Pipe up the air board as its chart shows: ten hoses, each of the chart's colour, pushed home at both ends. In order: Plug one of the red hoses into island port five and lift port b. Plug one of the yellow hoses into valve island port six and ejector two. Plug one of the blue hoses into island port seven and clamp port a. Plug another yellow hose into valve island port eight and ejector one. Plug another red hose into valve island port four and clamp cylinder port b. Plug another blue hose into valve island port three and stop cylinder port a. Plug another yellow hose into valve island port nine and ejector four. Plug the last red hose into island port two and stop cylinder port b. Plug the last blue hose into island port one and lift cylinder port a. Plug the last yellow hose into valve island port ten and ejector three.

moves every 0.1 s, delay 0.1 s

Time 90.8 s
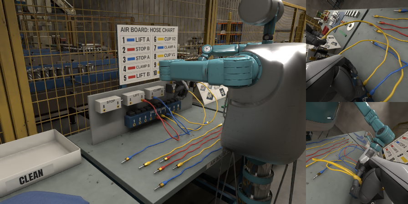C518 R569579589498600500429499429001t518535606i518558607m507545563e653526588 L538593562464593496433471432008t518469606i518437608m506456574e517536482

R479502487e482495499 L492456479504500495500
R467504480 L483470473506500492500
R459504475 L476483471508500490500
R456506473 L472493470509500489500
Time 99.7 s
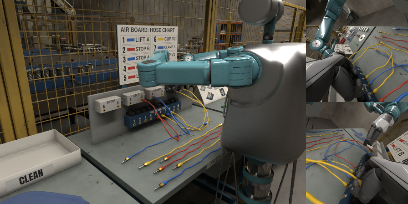C518 R539591575498600501429500429005t518532606i518561607m506544569e623532582 L525578544485598515429500429008t518469606i518437608m506456574e499538452

R515472485t499498500i499502500m500500502e518477506
R524469483500502499500m500500505e527475508 L499500497500498500500
R536475488500508499500t500504499i500496499m500500503e541477510 L495500484500492499500t500498499i500502499m500500499
R545485497499513500500t500502500i500498500m500500503e554483510 L490501471500487498500t500498500i500502500m499500500
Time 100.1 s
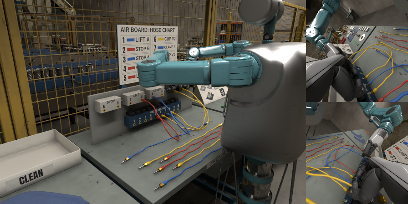C518 R546580569499600502428501431008t517530607i518564608m506543572e630524584 L524579543485598514431500427008t518469606i518437608m506456574e498537452

R549492504499517500500t500503499i500497499 L487500464500483497500t500497499i500503499m500500499
R549498508499518500500t501506497i501495497m500500498 L487501462500482497500t500499501i500501501m500500501
R547501511499519500500t500499500i500499500m500500501 L486501462500481497500t500499499i500502499m501500500
R546501512499519499500t500502499i500496499m500500499 L486500462499481497500t500495498i501506498m500500498
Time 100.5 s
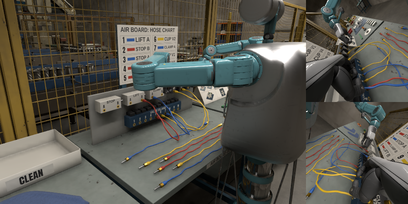C518 R569578572499600502411499454001t518535605i518559606m506543572e661519587 L518579525486598511454503411004t518467606i518439608m506456574e494537431

R546501511499519499500t500498502i500501502m500500502 L486500461499482497500t499500500i500501500m499500500
R547501511500519499500t500501500i500499500m500500501 L486501461500482497500t500497499i501504499m500500499
R547501512500519500500t501506498i501494498m500500498 L486501461500481497500t500501502i500499502m500500502
R546501512500519500500t499500500i500500501m500500501 L485501461499481497500t500499500i500502500m500500501
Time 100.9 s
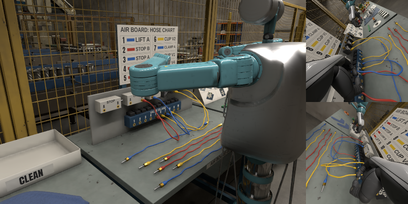C518 R587578577499600501403500478002t518534606i518559607m506543574e678521584 L513579511487599508477505403000t518465605i519442607m506457573e495536416

R546501511499518499500t500503499i500497499m500500499 L485500462499482497500t501495498i501506498m500500498
R546501511499518499500t499499502i499501502m500500502 L486500462499482497500t500501500i500501500m500500501
R546501512500519499500t500500501i500499500e542526467 L486501461499481497500t500498499i500502499m500500499
R547502512500519499500t501504498i501495498m500501498e536530465 L486501461500481498500t499501502i499498502m500500502
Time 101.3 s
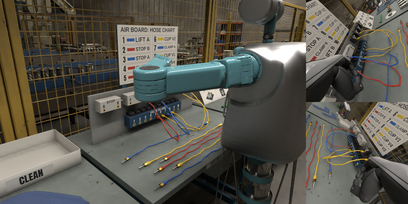C518 R606578582499600501400499505000t518537605i519557607m506543573e699530574 L508579494490599504505504400000t518463605i519445607m506457573e500535399

R545502511500518499500t500499500i500499500m500501500 L486501462500482498500t500500501i500501500
R543501510500517499500t501504498i501496498m500500499 L487500465499483497500t500496499i501504499m500500499
R536501509500515499500t500499502i500500502m500500502 L489501471499486498500t500497500i501504500m500500501
R526501507499511499500t499503501i500497501 L491501479500490499500t500496501i500504501
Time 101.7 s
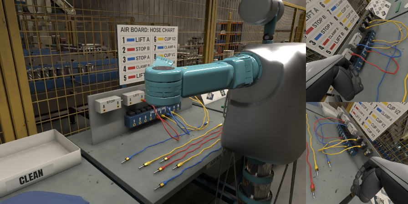C518 R626579587500600501406499533000t518539605i519554606m506543573e716544555 L502579477493600502532504405000t518461605i520447607m506457573e510532380

R513500504t499502502i500497502 L495500488500495499500t500497501m500500501
R504500502500502500500t500504501i500497500 L498500496499498499500t500496500
Rt500501499i500498499 Lt500495497i501506497m500500499
Rt502509495i502491494m500500498 Lt502488492i503512491m500500497
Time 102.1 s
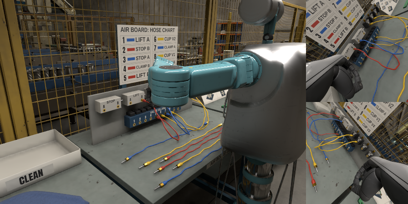C518 R630579588500600500408500538000t517540607i519552609m506544574e717545552 L501579474494600501537503407000t518459607i519448609m506457574e513532378

Rt503516489i504485489m500500497 Lt503482487i504518486m500500497
Rt503519487i504482486m500500497 Lt503481486i504518485m500500497
Ri504483487m500500497 Lm500500497
Rm500500497 L501499499m500500497
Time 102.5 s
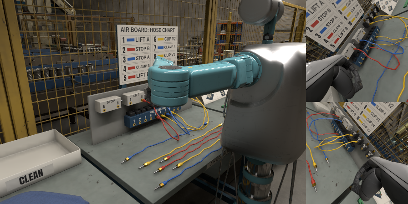C518 R630579588500600500408500538000t518541606i519551607m507544571e717545552 L501579474494600501537503407000t518459606i519448608m507457570e512532378

Rm500500497 Lm500500497
Rm500500497 Lm500500497
Rm500500497 Lm500500497
Rm500500497 Lm500500497
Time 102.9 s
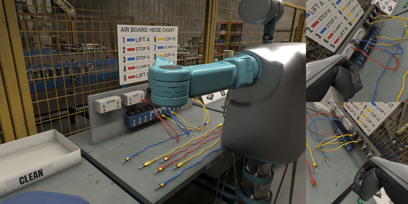C518 R630579588500600500408500538000t518541606i519551607m507544567e717545552 L501579474494600501537503407000t518459606i519448608m507457567e513532378

Rm500500497 Lm500500497
Rm500500497 Lm500499498 B497504500
Rm500501498 Lm500499498 B489513500
R500499498m500501498 B480523500
